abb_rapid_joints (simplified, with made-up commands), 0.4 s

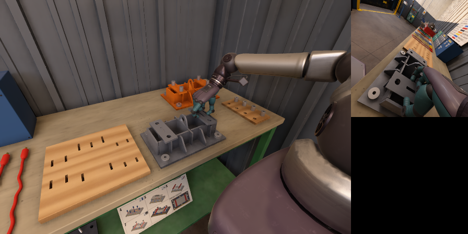R joints 71 90 81 89 -49 72 -82, 485 -103 58, -2 6 -100, 1 100 6, 27, tips 16 18 109, 19 76 108, 6 45 63, -11 43 56, -22 41 51. Torso joints 768. Base. Camera 60 273 434, 71 -42 -56, -50 -87 1
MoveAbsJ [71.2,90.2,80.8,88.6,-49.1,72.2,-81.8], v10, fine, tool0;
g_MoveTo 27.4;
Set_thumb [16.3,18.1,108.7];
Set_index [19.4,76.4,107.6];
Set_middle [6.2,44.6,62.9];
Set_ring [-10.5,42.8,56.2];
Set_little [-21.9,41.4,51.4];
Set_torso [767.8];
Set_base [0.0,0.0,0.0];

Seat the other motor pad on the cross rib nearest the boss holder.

MoveAbsJ [70.4,89.5,80.1,90.3,-52.6,70.8,-79.1], v20, fine, tool0;
g_MoveTo 12.4;
Set_thumb [20.1,42.3,98.7];
Set_index [20.3,52.7,97.4];
Set_ring [-10.8,43.1,56.0];
Set_little [-21.4,41.3,52.1];
Set_torso [771.0];
Set_base [0.0,-0.1,0.0];
